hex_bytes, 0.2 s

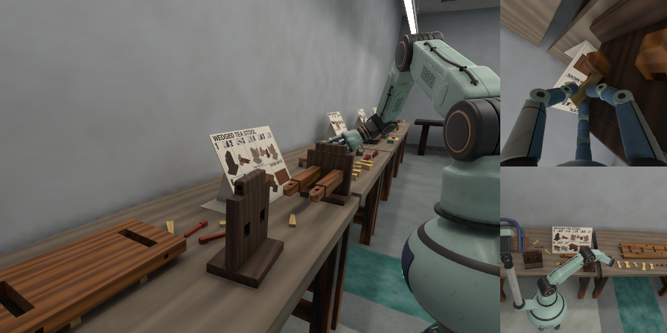R 330 228 1159, -81 57 15, -20 -3 -98, 18, tips 0 -18 146, 11 7 145, -17 10 146. Base. Camera 399, 1 25 97, 100 -4 0

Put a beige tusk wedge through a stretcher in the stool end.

81380480A800800800FB9800800800800800800800800800800800800
